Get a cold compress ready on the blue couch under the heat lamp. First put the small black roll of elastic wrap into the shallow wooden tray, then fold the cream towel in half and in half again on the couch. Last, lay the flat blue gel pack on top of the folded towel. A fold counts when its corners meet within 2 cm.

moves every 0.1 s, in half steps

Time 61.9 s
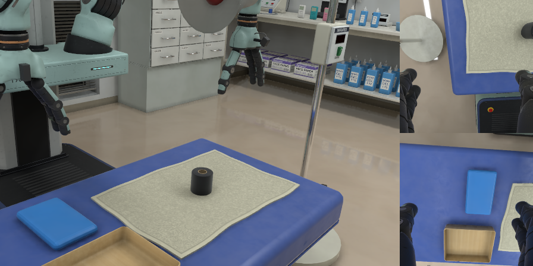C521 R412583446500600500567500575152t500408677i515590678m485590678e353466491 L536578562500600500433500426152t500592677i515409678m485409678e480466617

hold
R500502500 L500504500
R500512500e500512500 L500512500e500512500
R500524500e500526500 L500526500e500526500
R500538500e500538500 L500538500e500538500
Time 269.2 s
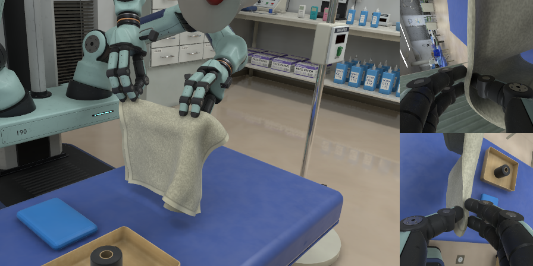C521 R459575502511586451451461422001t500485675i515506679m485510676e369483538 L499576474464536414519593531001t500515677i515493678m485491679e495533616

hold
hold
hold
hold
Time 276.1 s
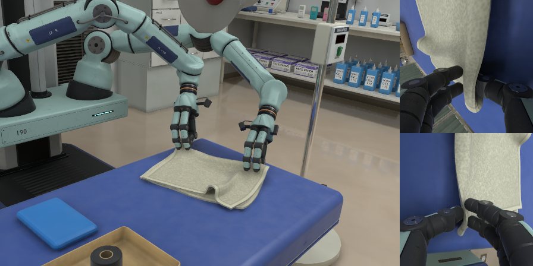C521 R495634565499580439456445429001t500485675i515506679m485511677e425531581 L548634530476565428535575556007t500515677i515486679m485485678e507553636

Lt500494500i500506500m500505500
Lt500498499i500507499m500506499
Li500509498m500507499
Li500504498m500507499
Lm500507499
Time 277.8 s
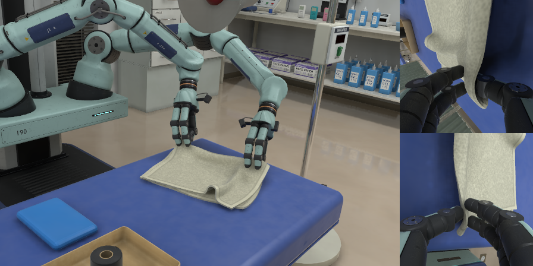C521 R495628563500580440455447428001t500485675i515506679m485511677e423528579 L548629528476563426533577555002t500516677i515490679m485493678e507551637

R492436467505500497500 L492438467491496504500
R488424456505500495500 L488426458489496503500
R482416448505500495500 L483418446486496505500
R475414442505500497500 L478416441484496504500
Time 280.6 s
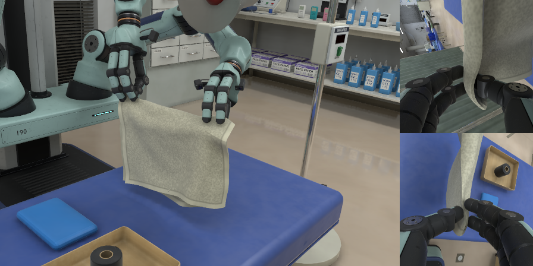C521 R459575503509587451451461422000t500485675i515506678m485511677e369483538 L512576467479537409520592533002t500515677i515489679m485492678e494535611

hold
hold
hold
hold
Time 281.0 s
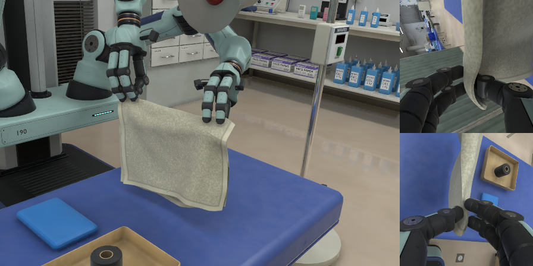C521 R459575503509587451451461422000t500485675i515506678m485511677e369483538 L512576467479537409520592533002t500515677i515489679m485492678e494535611

hold
hold
hold
hold
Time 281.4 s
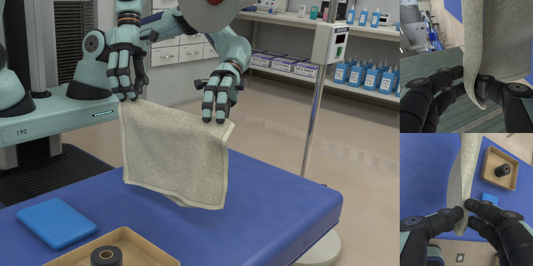C521 R459575503509587451451461422000t500485675i515506678m485511677e369483538 L512576467479537409520592533002t500515677i515489679m485492678e494535611

hold
hold
hold
hold
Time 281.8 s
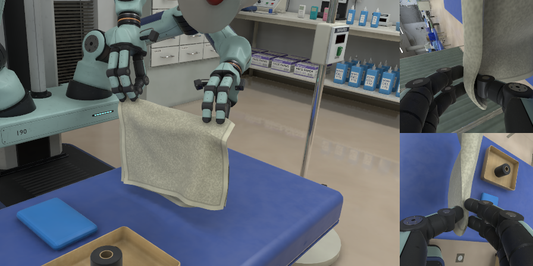C521 R459575503509587451451461422000t500485675i515506678m485511677e369483538 L512576467479537409520592533002t500515677i515489679m485492678e494535611

hold
hold
hold
hold
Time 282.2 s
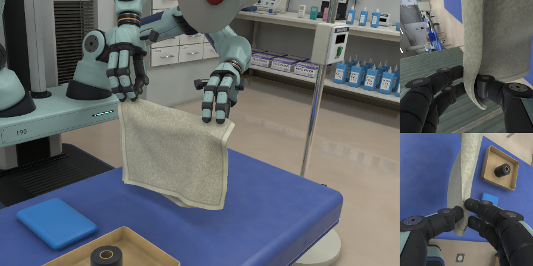C521 R459575503509587451451461422000t500485675i515506678m485511677e369483538 L512576467479537409520592533002t500515677i515489679m485492678e494535611

hold
hold
hold
hold
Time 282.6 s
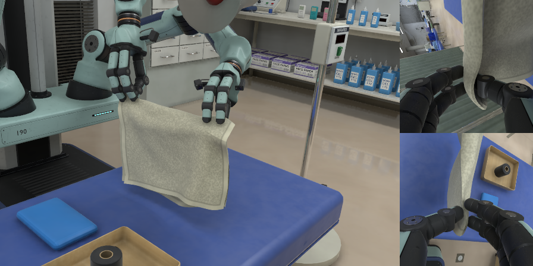C521 R459575503509587451451461422000t500485675i515506678m485511677e369483538 L512576467479537409520592533002t500515677i515489679m485492678e494535611

hold
hold
hold
hold
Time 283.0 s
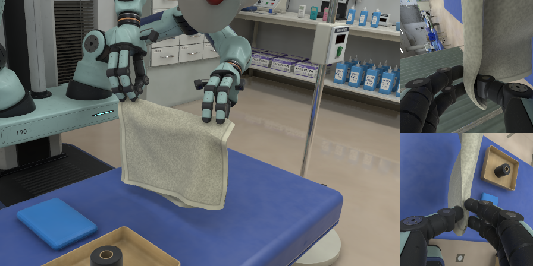C521 R459575503509587451451461422000t500485675i515506678m485511677e369483538 L512576467479537409520592533002t500515677i515489679m485492678e494535611

hold
hold
hold
hold
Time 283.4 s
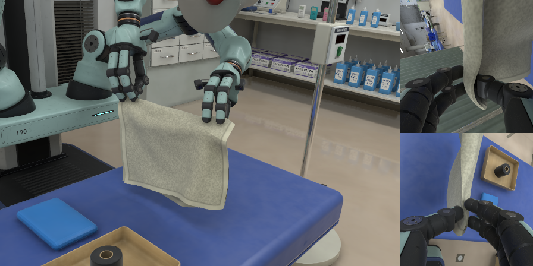C521 R459575503509587451451461422000t500485675i515506678m485511677e369483538 L512576467479537409520592533002t500515677i515489679m485492678e494535611

hold
hold
hold
hold
hold
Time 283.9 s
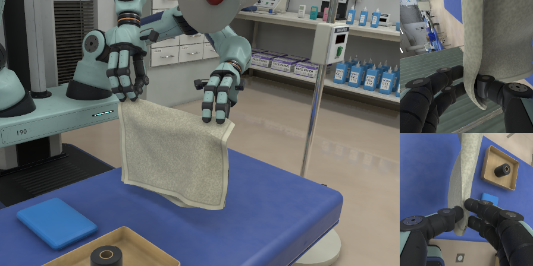C521 R459575503509587451451461422000t500485675i515506678m485511677e369483538 L512576467479537409520592533002t500515677i515489679m485492678e494535611

R502504507 L503502505500500498500
R505508512 L507506512
R513514524498500501500 L514514524505500497500
R520520534495500503500e532512510 L522522535507500498500
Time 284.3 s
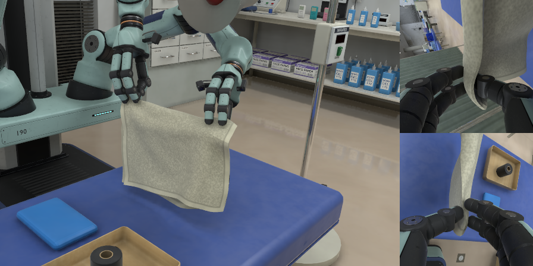C521 R461577506509586450452460422001t500485675i515506678m485511677e371483539 L514578470480539410522591535002t500515677i515489679m485492678e494534613

R529528549495500503500 L529526549509500496500
R535534558495500505500 L537530559510500492500
R541536566493500504500 L541532566513500491500
R544540571493500504500 L542540570513498491500
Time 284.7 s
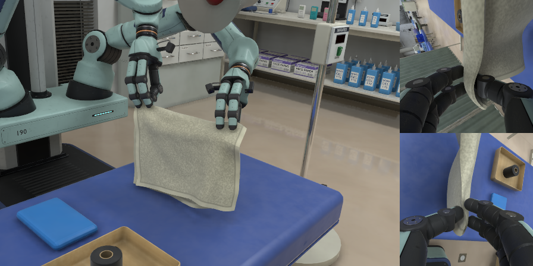C521 R469584518506584446453455424000t500485675i515506678m485511677e383487545 L522585483483547413526587542002t500515677i515490679m485492678e496532620

R542548570493500504500 L544548571514498493500
R542556570493500504500 L544554571514500493500e505494528
R542566570493500504500 L544562571515500491500e506498524
R544572571493500504500 L542568570515500491500e508504527
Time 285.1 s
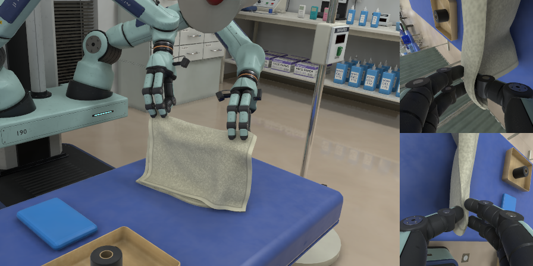C521 R478596533503581442454449427000t500485675i515506678m485511677e398496555 L532597498486555418531581550002t500516677i515490679m485493678e498531627

R543576573493500504500 L542574570515500491500e512512526
R542580570493500504500 L544578571515500491500e513514524
R542582570493500504500 L544580571515500491500e511516521
R542584570493500504500 L544580571513500491500e512518519
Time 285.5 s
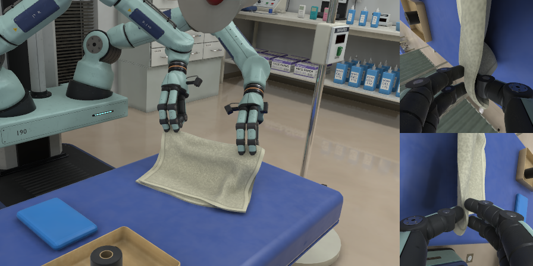C521 R487613547499578437456444430000t500485675i515506678m485511677e413510568 L541614512490564424536574557002t500516677i515490679m485493678e500534632

R542582570493500504500 L542580570512500493500e512522519
R542580569493498504500 L542576570514500493500e512524517
R538572561493498504500 L538568561512498493500
R530560551495500503500 L530556551510498492500
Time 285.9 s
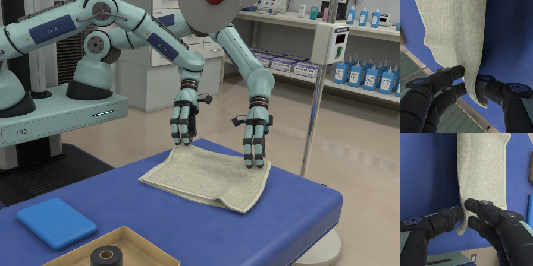C521 R495629561496574433458438433000t500485675i515506679m485511677e424530581 L549629526494570429539567563002t500516677i515490679m485493678e503539636

R522540535498500501500 L520540536508500494500
R514524520 L513524522
R506510510 L506510510504500499500
hold
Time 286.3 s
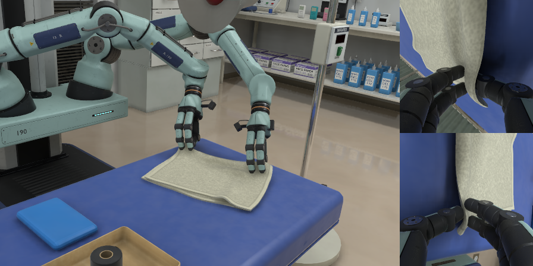C521 R498634565496574433459437434000t500485675i515506679m485511677e427539586 L552634531495572431540564565002t500516677i515490679m485493678e504541638

hold
hold
hold
R500496500t500517492i500484492m500490495 L500496500t500475487i500520490m500516492
R500494500t500488503i500516502m500518503 L500492500t500496495i500499497m500495498
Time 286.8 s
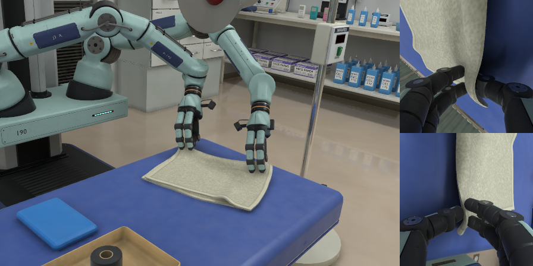C521 R498633565496574433459438434001t500485675i515506679m485511677e427538586 L552634530495573431540564565002t500516677i515490679m485493678e504541637

R500492500t500455504i500553502m500550503 L500490500t500520500i500478500m500478501
R500492500t500443502i500563500m500559501 L500492500t500528500i500470500m500471501
R500492500t500453499i500550498 L500492500t500530501i500468500m500470501
R499496504t500462497i500526496 L501490502t500515500i500482500m500480500
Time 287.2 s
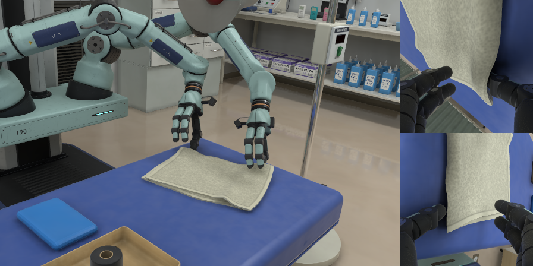C521 R498630564497574433458438434090t500452678i515563680m485566680e426537586 L552632530495573431540564565053t500540677i515464678m485466678e504540637

R506486516500500502500t500463495 L512472517t500505500
R515470529501500502500t500461493 L519454530504500499500t500501500i500499500m500496500
R515460529514498501500t500466492 L516444525521502497500m500499500e479454478
R511458513529498501500t500479494 L505448512538508495500e472454439
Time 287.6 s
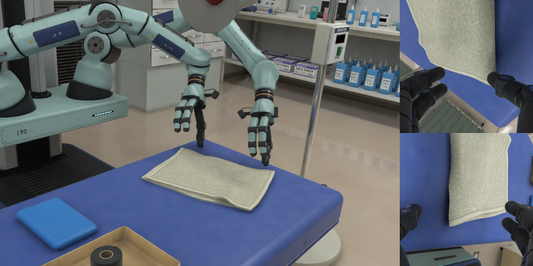C521 R500624569496577436459440431137t500412673i515572678m485572678e426536587 L555624535496576436541560569067t500546676i515457678m485456678e501534638

R502462482536490503500t500506502 L490464506542522490500t500499500e476470432
R496478458536478505500t500517505 L478484507534538486500e481486444
R492492434529466507500t500517505 L471500509524548486500
R489500421522458510500t500510503 L467504508518554486500
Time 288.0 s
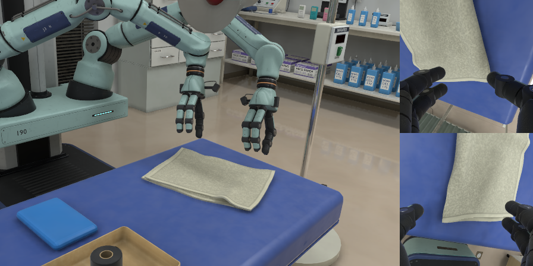C521 R500620564500588453468456416131t500419675i515573678m485572678e421522568 L552619537493589455559540570066t500545677i515457678m485456678e497529627

R489504415518454511500e473466388 L467506510516556485500
R490504411518454511500 L465506508516556485500
R490504411518454511500 L465506510516556485500
R489504413515454512500 L465506510514556485500
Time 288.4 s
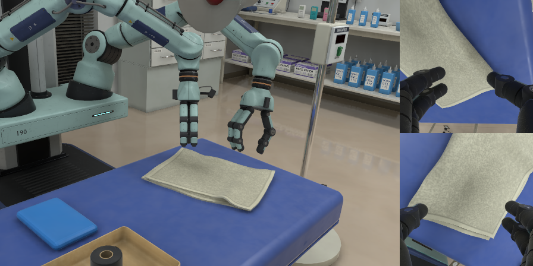C521 R498621544507595468506468405125t500425677i515573678m485573678e415517546 L544621540487595471588524541066t500545677i515457678m485456678e495529623

R490506411515454512500 L467504510514554485500e493492486
R490506411518454511500 L465504510516554485500
R490506411518454511500 L465506510516554485500
R492504411516454510500 L465506510514554487500
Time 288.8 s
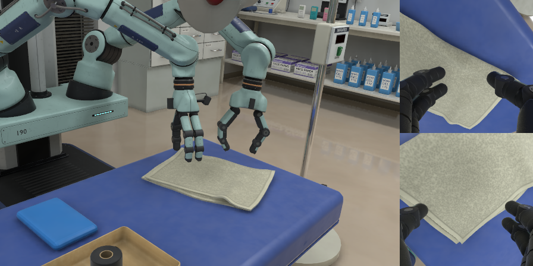C521 R495622526507598482540481410125t500425677i515573678m485573678e410518528 L537622543490598486599511505066t500545677i515457678m485456678e493526620

R491506415516456510500e483538421 L467504510514554487500
R492506416516456510500e486546426 L467504510514552487500
R492506418516458510500 L467504508514550487500
R493506422514458510500 L468504511514548487500
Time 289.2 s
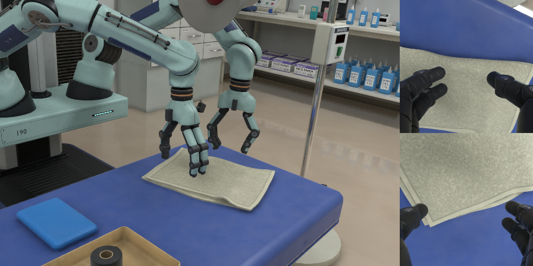C521 R494623509503600495567494426125t500425677i515573678m485573678e406527513 L530623545496600497595503468066t500545677i515457678m485456678e490522618

R493506445511470507500 L478504507511536490500
R496504474505486503500 L489500503505516495500
R499500496
L500500500500500500500
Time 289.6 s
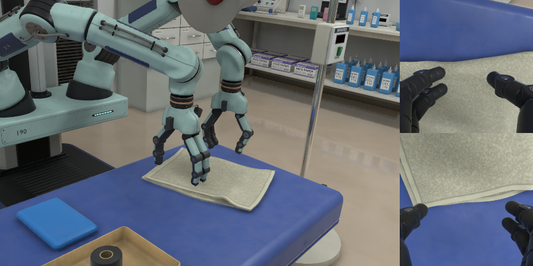C521 R492624502500600501577500436125t500425677i515573678m485573678e407532510 L527623546501600502588500453066t500545677i515457678m485456678e488519617

L500500500
R502504500
R500522498500498502500
R500542498
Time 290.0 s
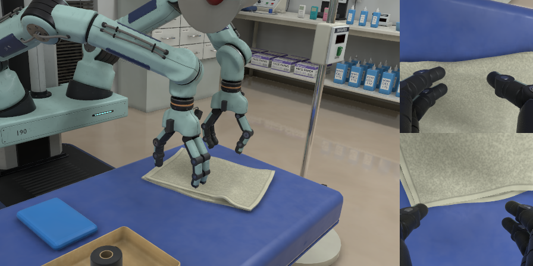C521 R493627502500600501577501436125t500425677i515573678m485573678e407533510 L527623546501600502588500453066t500545677i515457678m485456678e488519617

R500552498501496502500
R500546500 L500500500
R500528500
hold
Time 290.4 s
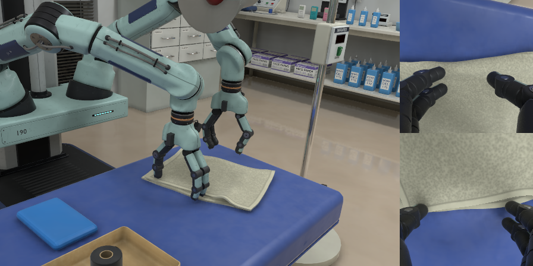C521 R493635501499600501578502437125t500425677i515573678m485573678e409538509 L527624546501600502588500453066t500545677i515457678m485456678e488520617

R498500500
hold
R500500500
R502504500
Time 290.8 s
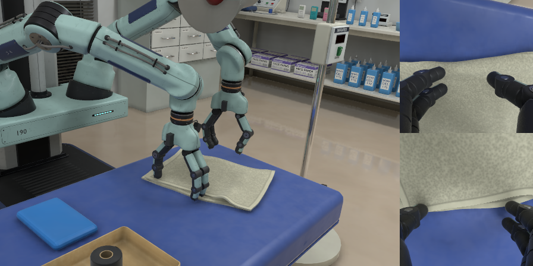C521 R493635501499600501578502437125t500425677i515573678m485573678e409537509 L527623546501600502588500453066t500545677i515457678m485456678e488520617

R500514500
R500516500
R500510500
Rt500499500i500499500m500499500
Rt500503501i500496501m500497501
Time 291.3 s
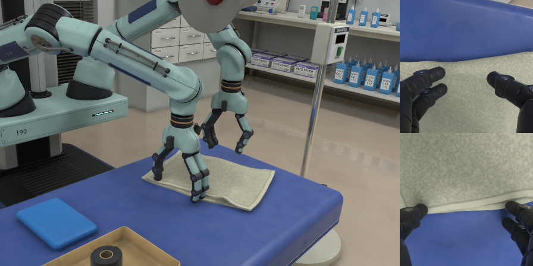C521 R493637501499600501578502437125t500425677i515572678m485572678e410539509 L527623546501600502588500453066t500545677i515457678m485456678e488520617

Rt500507501i500493501m500494501
Rt500508501m500494501
R496504501500498500500t500502501i500499501m500500501
Rt500492500i500509500m500510499
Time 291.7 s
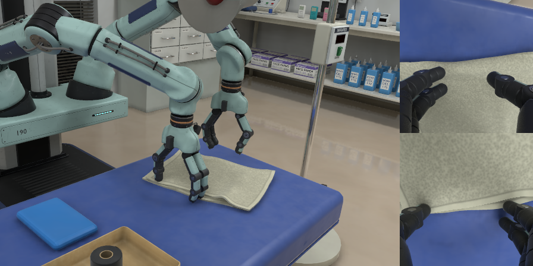C521 R492637501499600501578502438117t500429678i515570679m485569680e409538509 L527623546501600502588500453066t500545677i515457678m485456678e488520617

R493504502t500487500i500513500m500515499
R493504504500498500500t500486499i500513499
R493504504t500489498i500511498m500507499
R495504503t500492497i500508498
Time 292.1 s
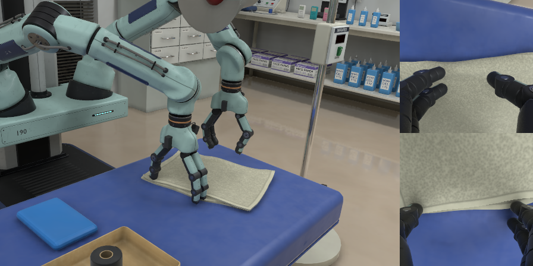C521 R491637502499600502579502438142t500417677i515582679m485582678e408537508 L527623546501600502588500453066t500545677i515457678m485456678e488520617

R495504503t500494497i500506498
R495502503500498500500
hold
Rt500498500i500501500
Rt500500501
